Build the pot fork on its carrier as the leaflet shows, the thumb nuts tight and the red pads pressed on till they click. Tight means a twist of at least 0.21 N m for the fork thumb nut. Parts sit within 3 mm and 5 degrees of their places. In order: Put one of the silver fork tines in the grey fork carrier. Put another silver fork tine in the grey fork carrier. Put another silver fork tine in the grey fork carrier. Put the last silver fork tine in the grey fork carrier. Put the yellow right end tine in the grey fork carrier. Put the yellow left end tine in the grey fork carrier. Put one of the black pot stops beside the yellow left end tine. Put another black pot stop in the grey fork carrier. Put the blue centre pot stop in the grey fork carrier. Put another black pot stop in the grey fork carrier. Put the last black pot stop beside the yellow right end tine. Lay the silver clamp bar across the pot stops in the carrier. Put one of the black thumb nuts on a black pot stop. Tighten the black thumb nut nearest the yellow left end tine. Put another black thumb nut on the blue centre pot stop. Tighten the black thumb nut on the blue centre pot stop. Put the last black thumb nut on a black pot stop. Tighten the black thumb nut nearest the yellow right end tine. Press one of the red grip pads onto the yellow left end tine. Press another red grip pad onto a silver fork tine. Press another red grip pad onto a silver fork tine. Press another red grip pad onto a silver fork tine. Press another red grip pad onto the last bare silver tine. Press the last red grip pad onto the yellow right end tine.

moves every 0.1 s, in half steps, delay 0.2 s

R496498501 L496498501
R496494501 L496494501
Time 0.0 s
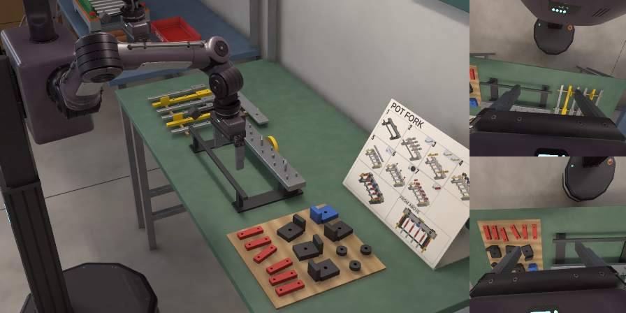C533 R493715579500600500452500588110e425629549 L425682662500600500452500588110e360607713

R497484500e504486502 L497484502e503486498
R498468501e504470502 L497472502e506470498
R497456502e504460502 L497458500e503460498
R496448501e501456504 L496450501e500458493
R496448501e501456504 L496450501e498458494
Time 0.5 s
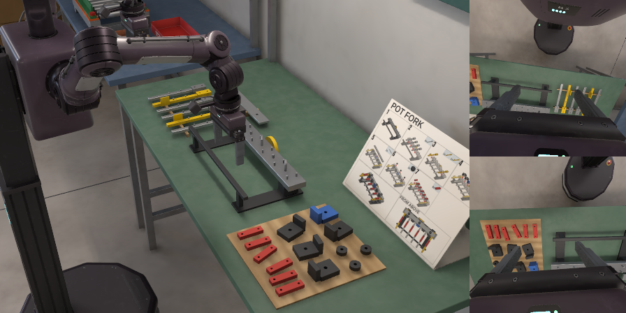C533 R493708579500600500452500588110e425623549 L425676662500600500452500588110e360601712

R496456501e504460502 L496456501e502460496
R498460501e504462502 L498460501e505460496
R498460501e504460502 L498462501e505460496
R498458501e504460502 L496460501e503460498
R496460501e504460502 L496460501e504460499
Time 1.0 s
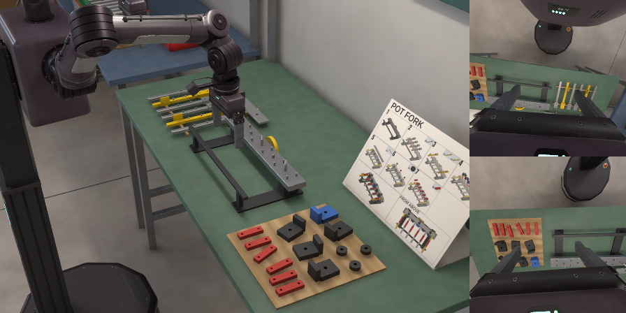C533 R493695579500600500452500588110e425611549 L425662662500600500452500588110e359589712

R496458501e503460500 L496458501e503460498
R496456501e504460502 L496458501e503460498
R496460501e504462502 L496462501e506460498
R497470500e507466500 L497472502e510462503
Re507480500 L497486502e508478501
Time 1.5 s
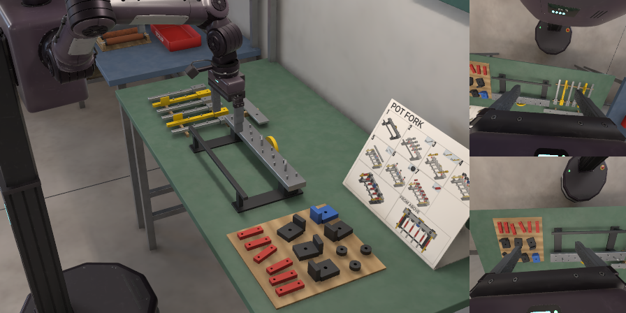C533 R493685579500600500452500588110e425600549 L425652662500600500452500588110e360578712

R497496502
hold
R496496501
hold
hold
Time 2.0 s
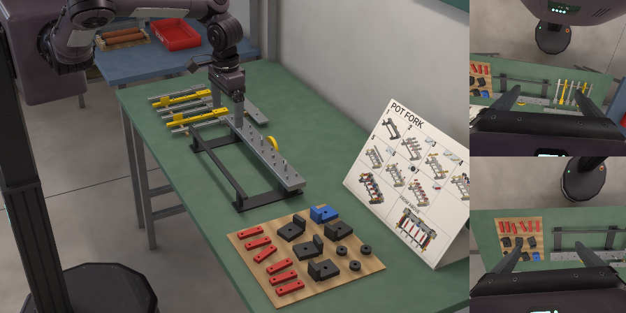C533 R493683579500600500452500588110e425597549 L425651662500600500452500588110e360575713

B501497500
B504491499
B508484497
L504500495 B511476496
B515468496
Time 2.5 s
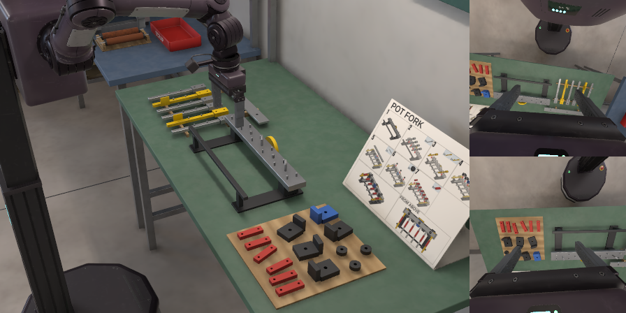C533 R495683577500600500453500588110e428597546 L427650661500600500453500588110e364575710

B518462495
B520457494
B521453493
B522450493
B523448493
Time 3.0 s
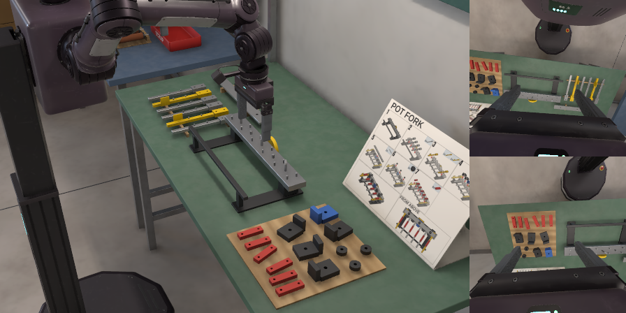C533 R514684559500600500454500589110e446597531 L448651644500600500454500589110e385575695

B524447492
B524448492
B523450493
B522452494
B520456494
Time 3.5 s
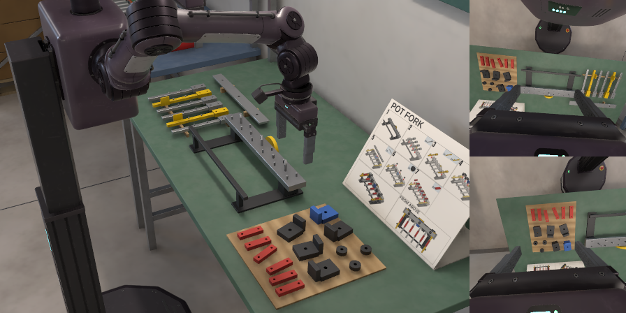C533 R539684533500600500457500590110e467597509 L476651619500600500457500590110e411575675

B518461494
B515468495
B512474496
B509481497
B505489499
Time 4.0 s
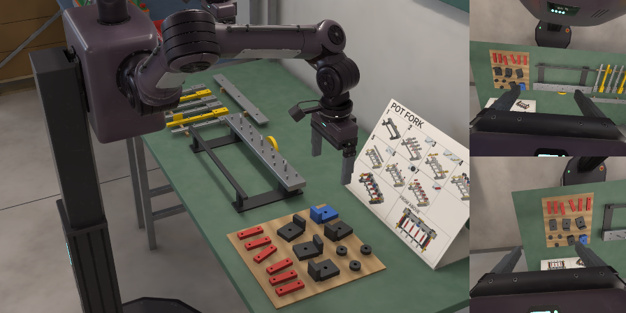C533 R553684517500600500459500591110e482597493 L492651605500600500459500591110e429575661

hold
hold
hold
hold
hold
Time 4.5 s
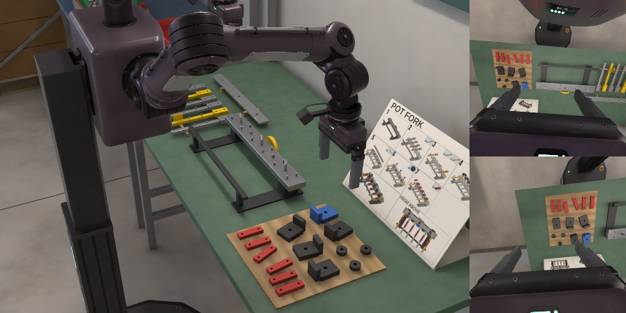C533 R554683516500600500459500591110e484597491 L492650604500600500459500591110e431575659

L501504502500496500500
L496512515500488500460
R495496504 L488530541500470500460
L481550566500452500460
L478568590500434500500
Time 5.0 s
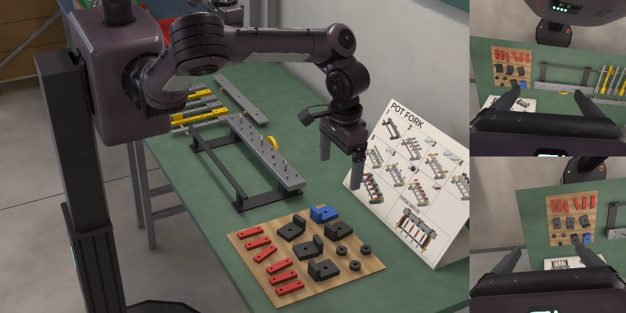C533 R555684515500600500459499591110e484597491 L493654607500600500449500586110e433577663

L478582602500422500460
L477586605502418499460
L477588605502416499463
L476588604500416500500e486550572
L475588605500416500500e479550567
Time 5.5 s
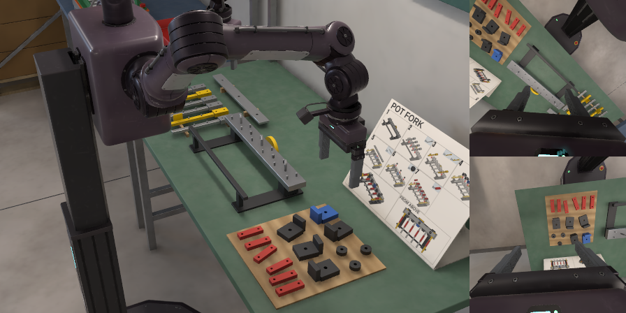C533 R555683516500600500459500591110e484597491 L487676635500600500404500530070e433588687

L476586606502414499500
L477586608502414499500
L478588607502416499500e472580564
L478588607502416499500e467586561
L480588608502414499500e460582551
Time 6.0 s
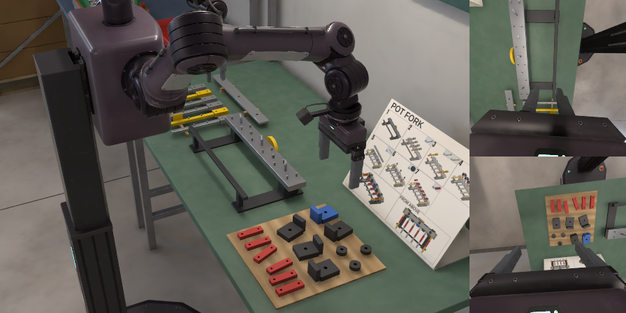C533 R554683516500600500459500591110e484597491 L481701664500600499413500450034e425606706

L480586608502416499500e454586543
L478588610502416499500e451594535
L478588610502414499500e450590526
L480588608502414499500e462580515
L481588607503418500500e468568511
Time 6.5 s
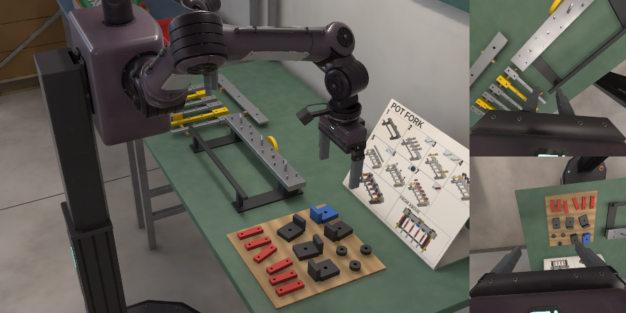C533 R554683516500600500459500591110e484597491 L475729696500600499485499401034e411631717

L483588596502426499500e484556505
L487586581502438499500e494546505
L493576555502458499500e511530502
L497562530502478499500
L501540512502490499500
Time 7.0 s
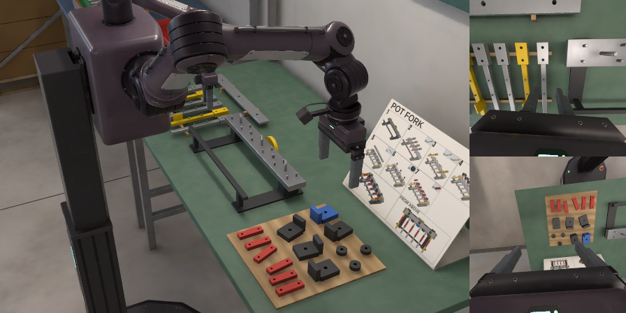C533 R554683516500600500459500591110e484597491 L471752717499600499541500409034e407645719

L500522503
L500508500500500497500
hold
hold
hold
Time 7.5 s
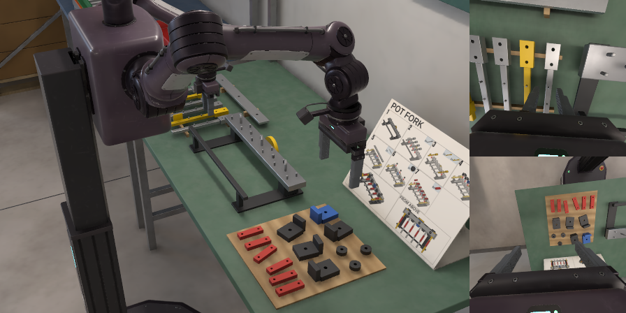C533 R554683516500600500459500591110e484597491 L471757718500600500543500410034e409647719

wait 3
L496496498
hold
L497498500
hold
hold
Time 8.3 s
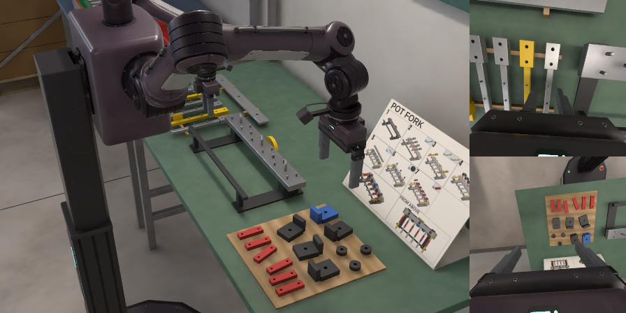C533 R554683516500600500459500591110e484597491 L471757718500600500543500410034e408647719

L500500497
L503500498
L503502498
L503508498
L502526499
L500542500
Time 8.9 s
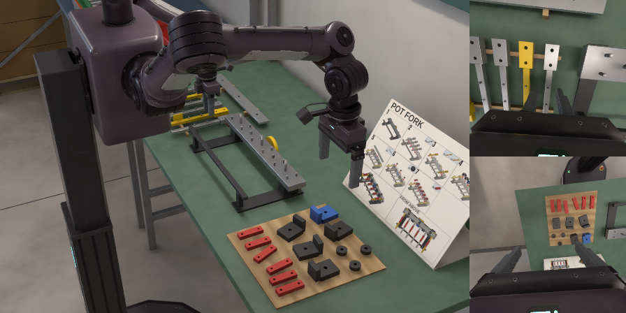C533 R554683516500600500459500591110e484597491 L472758717500600500543500410034e410647719

L497548500
L497546500
L497532500
L499516498e509514499
Le502510499
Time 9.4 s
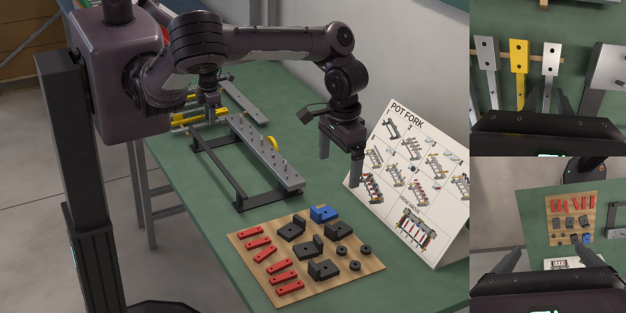C533 R554683516500600500459500591110e484597491 L472769717500600500543500410034e415651719

L497500500
hold
L497500500500500500466
hold
hold
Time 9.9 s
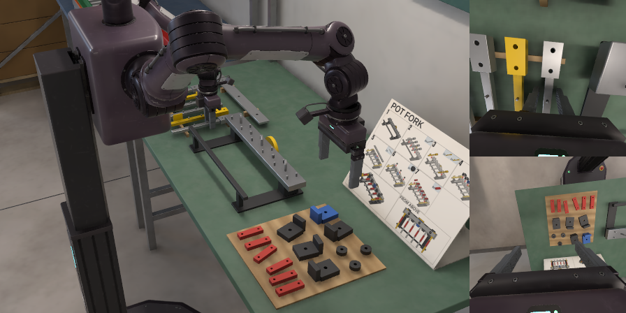C533 R554683516500600500459500591110e484597491 L472770717500600500543500410034e415652718

hold
hold
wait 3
L500492500
L500482497
L503458490
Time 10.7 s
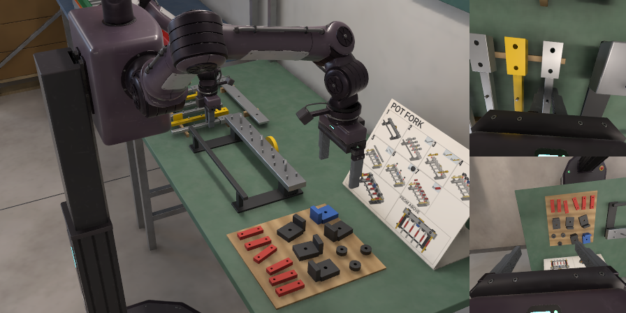C533 R554683516500600500459500591110e484597491 L472770717500600500543500410016e415652719

L508436477
L519414452
L528404430
L538414413
L544434404501500502500e556480496
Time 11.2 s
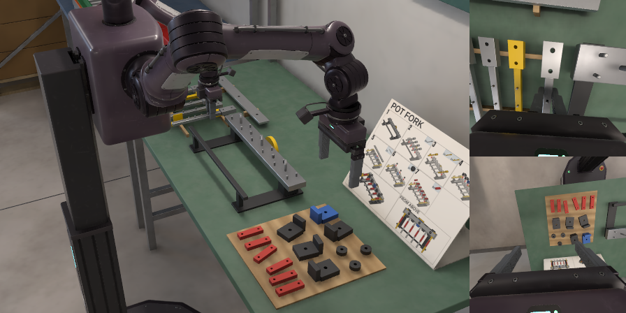C533 R554683516500600500459500591110e484597491 L476754710500600500543500410016e412647719

L545460401e577484491
L545482401e582494487
L542494401e588502481
L543496402e590500474
L543500402
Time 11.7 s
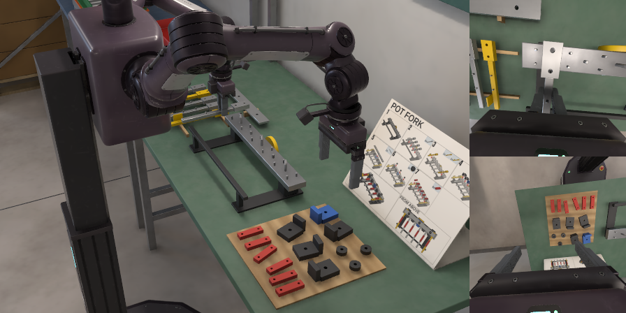C533 R555684516500600500459500591110e484598491 L488742684500600501543501410016e431645716

L540500402
L543498402
L543498402
L543498402e586494435
L541498404e582484429
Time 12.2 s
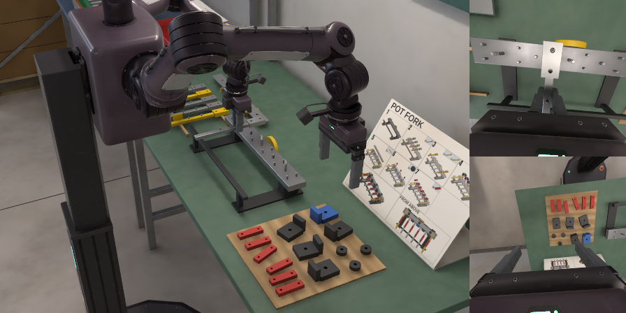C533 R555683516500600500459500591110e484597491 L501742656499600501543501410016e456647704

L541498406e572494426
L539502410e562508425
L531512426e548514433
L523524446
L513536471500500497500
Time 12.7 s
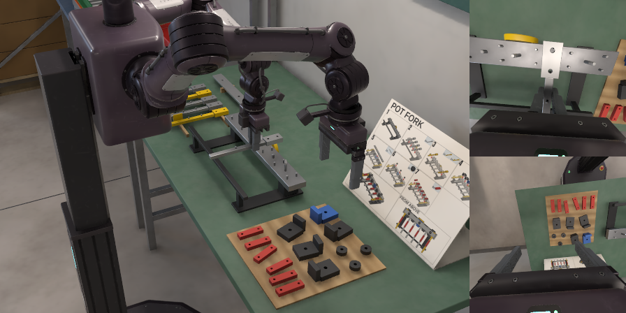C533 R555683516500600500459500591110e484597491 L513743630499600501543501410016e475647684

L502540489
L497528500
L498512501
L497502500
hold
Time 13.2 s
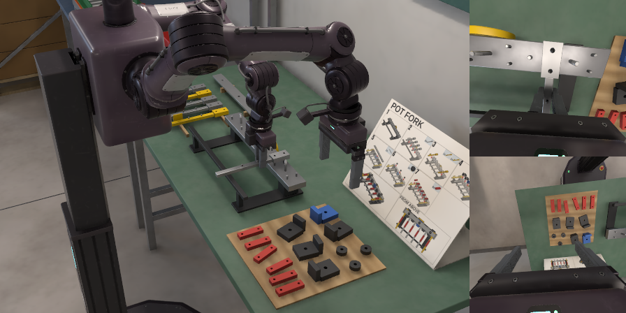C533 R555683516500600500459500591110e484597491 L516752624500600501543501410016e477652679

hold
hold
hold
hold
L495498504
hold
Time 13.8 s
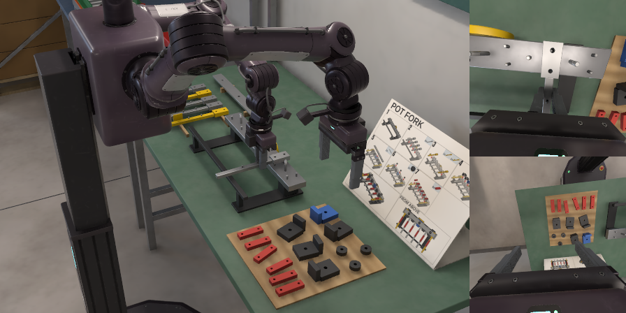C533 R555683516500600500459500591110e484597491 L516752624500600501543501410016e478652679

L497498502
hold
hold
L497496502
hold
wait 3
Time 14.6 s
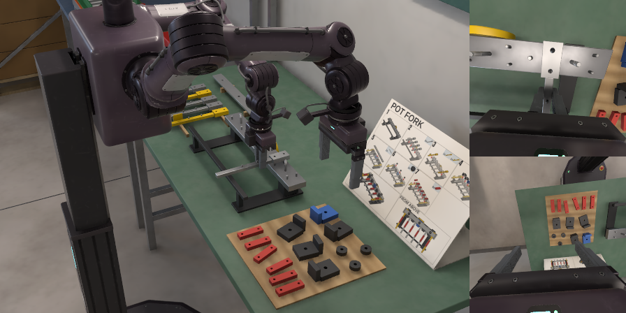C533 R555683516500600500459500591110e484597491 L515752625500600501543501410016e477652679

L497500500
L497504500498502501500
L497510500
L497514500
L497514500499500498500
L496512501
L496506501
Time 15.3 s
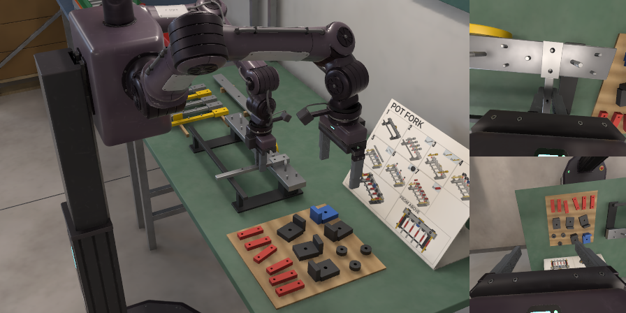C533 R555683516500600500459500591110e484597491 L516756624500600500542500409016e477654679

L498502501
hold
hold
hold
L498502501500500500515
hold
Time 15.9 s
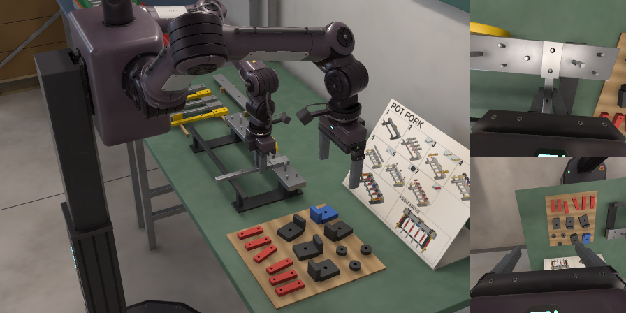C533 R554683516500600500459500591110e484597491 L515756624500600500542500409016e477654679

hold
hold
hold
L496498501
hold
hold
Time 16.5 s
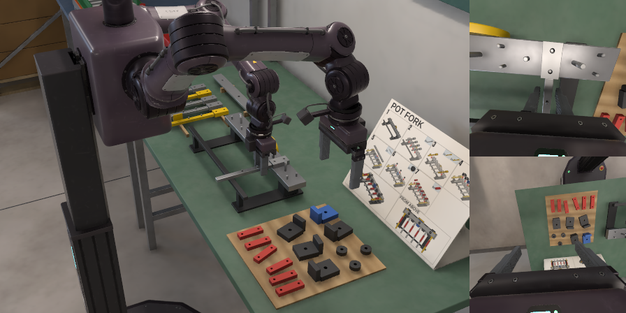C533 R555683516500600500459500591110e484597491 L515757624500600500542500409031e477655678

hold
hold
L498490501
L497480502500500500503
L493462510
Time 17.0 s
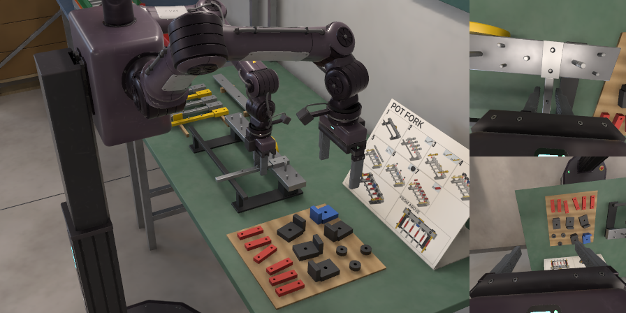C533 R555683516500600500459500591110e484597491 L516755624500600500542500409031e477654679

L488450524
L477458546
L466474569
L457488588
L454496597e442482569
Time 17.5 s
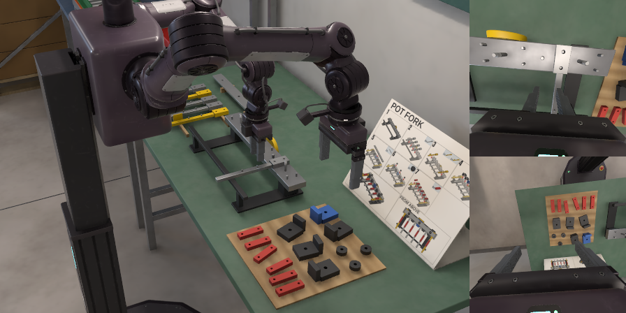C533 R555683516500600500459500591110e484597491 L511746634500600500542500409034e471648689

L453500598
L453500598
L453500596
L451500597
L453500598
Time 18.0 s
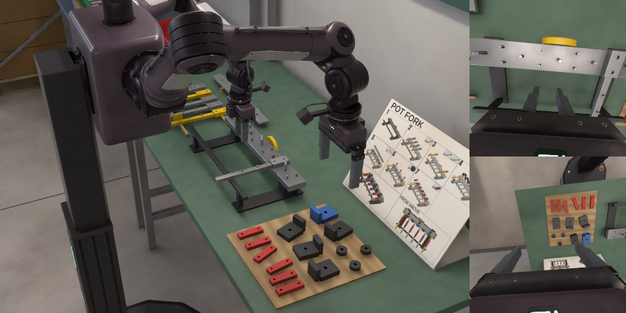C533 R554683516500600500459500591110e484597490 L499746661500600500542500409034e451645707

L453500598e420490536
Re505500504 L453500598e419490529
L454500600e422494522
L453498598
L453498598
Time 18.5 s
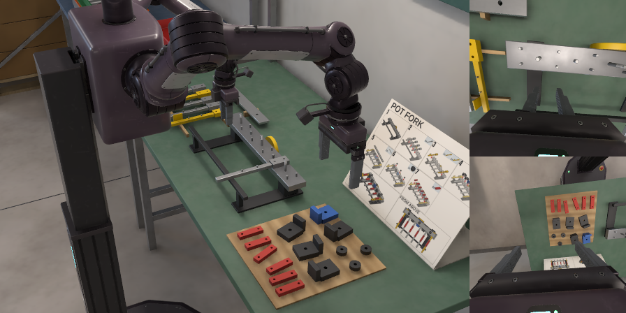C533 R554683516500600500459500591110e484597490 L485746691500600500542500409034e427643717

L451502597500502500500
L454498597
L454498597
L454500597
L454500597
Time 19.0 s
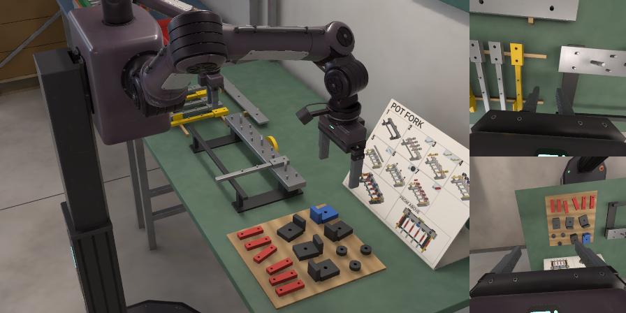C533 R554683516500600500459500591110e484597491 L472746718500600499541499409034e407644719

L455502594
L458510585
L466522572
L478536545
L488546524
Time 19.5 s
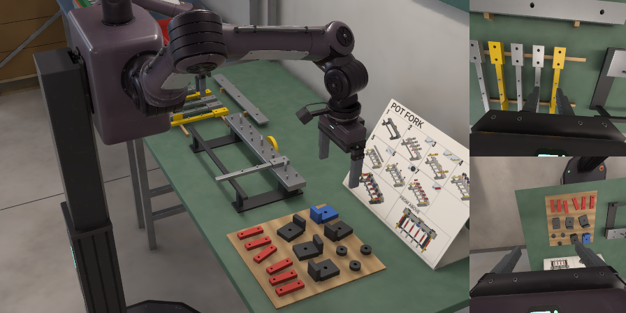C533 R554683516500600500459500591110e484597491 L462749740500600499541499409034e400646718

L496538508
L497524500
hold
L499500498
hold
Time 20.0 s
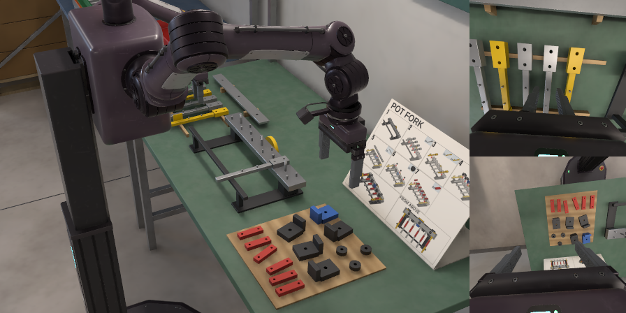C533 R554683516500600500459500591110e484597491 L461758743500600500541500409034e403648718

hold
hold
hold
hold
L499498496
hold
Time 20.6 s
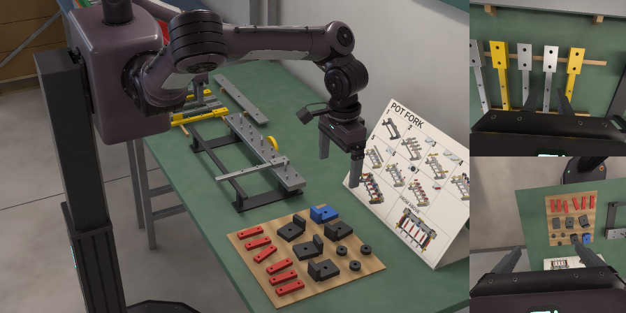C533 R554683516500600500459500591110e484597491 L461758743500600500541500409034e403648718

hold
hold
L498504497
L498510497500498500500
L498524497
L496538495500498500500
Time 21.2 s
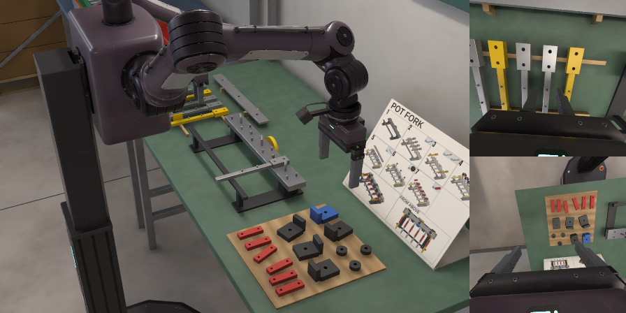C533 R554683516500600500459500591110e484597491 L461760743500600500542500409034e404648718

L498544497
L497542500
L497528500
L499514498
hold
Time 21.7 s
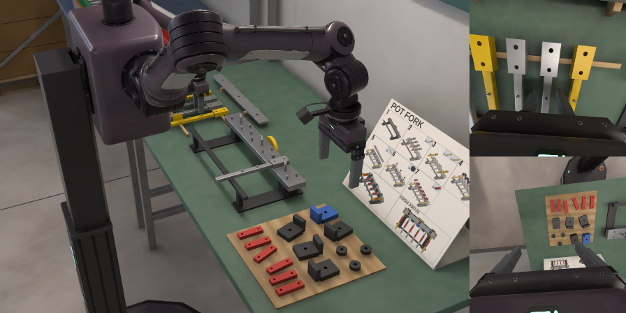C533 R554683516500600500459500591110e484597491 L461770742500600500543500410034e409651719

hold
L499498498502500499467
hold
hold
hold
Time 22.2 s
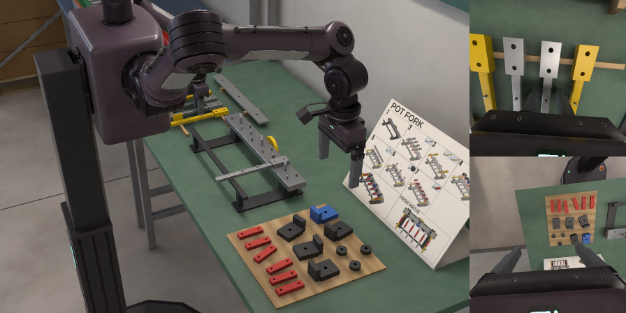C533 R554683516500600500459500591110e484597491 L461770742500600500543500410034e409652719

hold
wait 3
L499492498
L499482496
L505458484
L513436466
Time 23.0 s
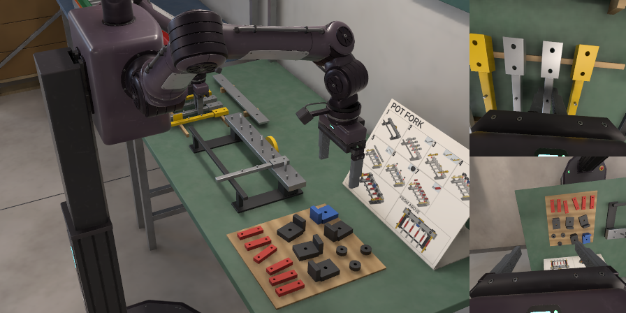C533 R554683516500600500459500591110e484597491 L461769742500600500543500410016e408651719

L525414440
L533402419
L540412409
L543432402
L546458400498500501500
